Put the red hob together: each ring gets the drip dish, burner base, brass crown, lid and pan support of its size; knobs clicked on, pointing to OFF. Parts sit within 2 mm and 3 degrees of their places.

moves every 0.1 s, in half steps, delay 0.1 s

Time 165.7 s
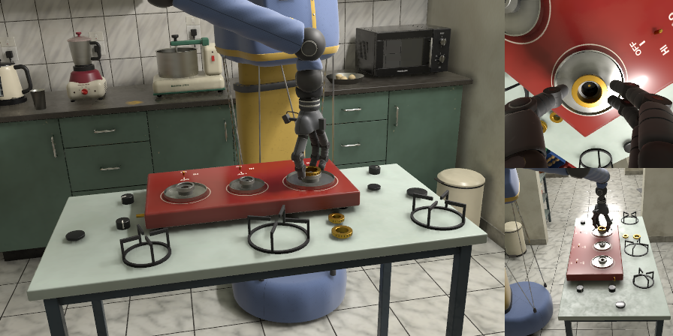C520 R538630608500600500558501582075t500450677i515548678m485548678e442497621

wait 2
Rm500501500
R501496503
R501492503
R502486501
R499478502
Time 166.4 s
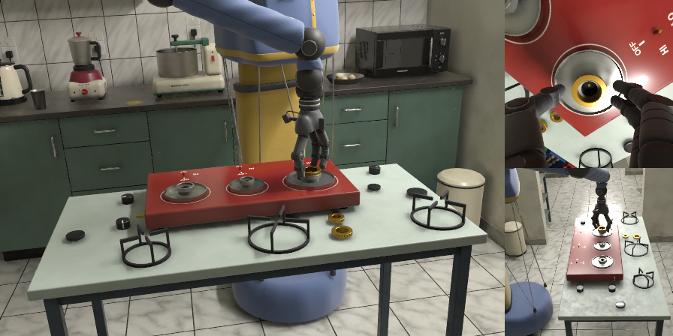C520 R538630608500600499558501582081t500447677i515551678m485551678e442497621

R499472502
R501466503
R502468501
hold
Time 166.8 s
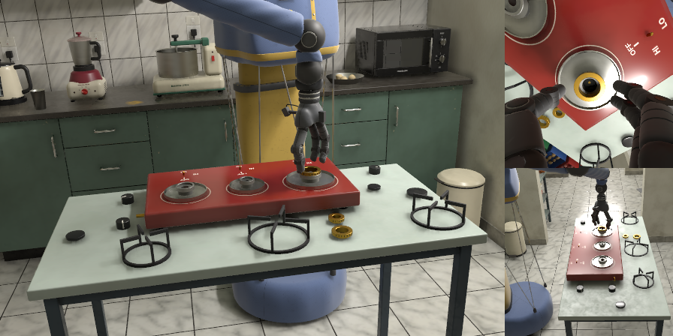C520 R538624608500600499558501582081t500447677i515551678m485551678e441494621

hold
R503498504
hold
R501496503
